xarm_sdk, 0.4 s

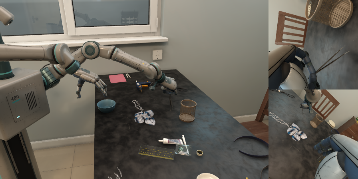R 416 120 223, 0 0 -100, 82 58 0, 93, tips 15 -10 122, 21 103 119, 4 105 123, -13 105 119, -28 101 98. L 673 536 78, -14 51 -85, -98 -21 4, 0, tips 17 -41 103, 21 -51 101, 7 -33 70, -8 -29 64, -17 -31 57. Camera 890 -504 596, -36 83 -42, 92 39 -2
right.set_servo_cartesian([415.9, 119.6, 223.1, 180.0, 0.0, 125.3])
right.set_gripper_position(850)
right.move_thumb(14.8, -9.7, 122.0)
right.move_index(21.3, 103.4, 119.1)
right.move_middle(3.9, 105.1, 122.9)
right.move_ring(-12.6, 105.4, 119.5)
right.move_little(-28.4, 101.5, 98.4)
left.set_servo_cartesian([672.5, 535.6, 78.4, 177.5, 31.9, -79.2])
left.set_gripper_position(0)
left.move_thumb(17.4, -41.1, 103.2)
left.move_index(21.4, -50.9, 101.3)
left.move_middle(6.6, -32.6, 69.7)
left.move_ring(-7.6, -29.0, 64.0)
left.move_little(-17.1, -30.8, 56.6)

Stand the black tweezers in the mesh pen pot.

right.set_servo_cartesian([415.8, 119.6, 223.0, 180.0, 0.0, 125.3])
left.set_servo_cartesian([675.9, 532.6, 87.8, 177.8, 40.4, -92.9])
left.move_thumb(18.4, -46.6, 100.1)
left.move_index(21.2, -46.7, 98.8)
left.move_middle(6.6, -32.3, 70.1)
left.move_ring(-7.8, -28.8, 63.1)
left.move_little(-16.6, -30.9, 57.2)
